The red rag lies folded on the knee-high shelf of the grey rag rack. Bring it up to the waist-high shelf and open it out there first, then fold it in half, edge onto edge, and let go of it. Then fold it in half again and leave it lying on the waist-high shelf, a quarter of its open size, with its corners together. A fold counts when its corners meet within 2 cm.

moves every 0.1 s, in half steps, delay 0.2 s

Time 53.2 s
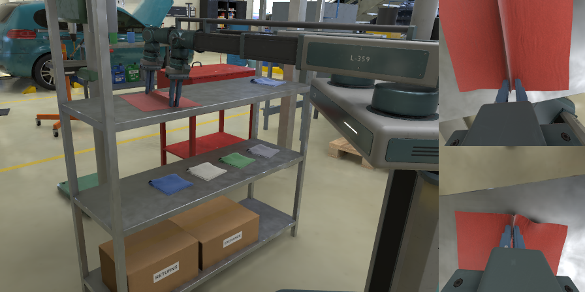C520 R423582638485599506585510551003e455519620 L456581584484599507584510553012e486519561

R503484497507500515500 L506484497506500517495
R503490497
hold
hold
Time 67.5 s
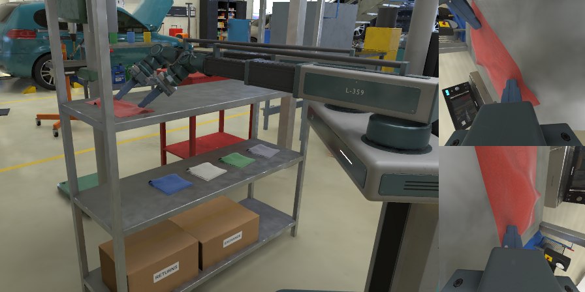C520 R393580600435567465441426468000e453538608 L423581568427568495568573504000e486538553

R435498435 L435500435500482500500
R439498439 L439500439500484500500
R444498446 L444500443500484500500
R449498452 L449500449500484500500
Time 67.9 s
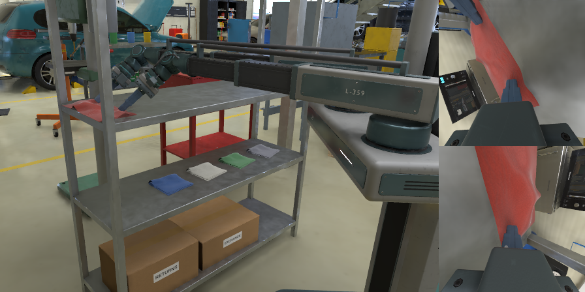C520 R379580587435567464441426467000e440538597 L409581555428568487567573512000e473538547

R457500458 L458500454500486500500
R465498467 L468500464500490500500
R481498479 L481500476500494500500
hold
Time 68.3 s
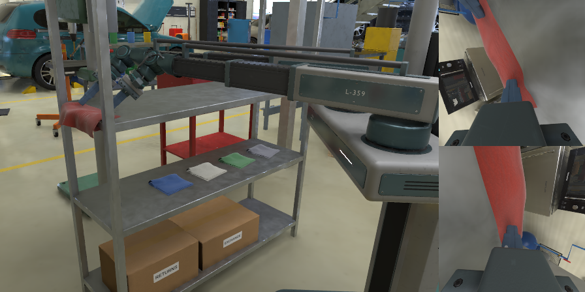C520 R369580578435567464441426467000e431538590 L399581546429568480565573519000e464538543

hold
hold
hold
hold
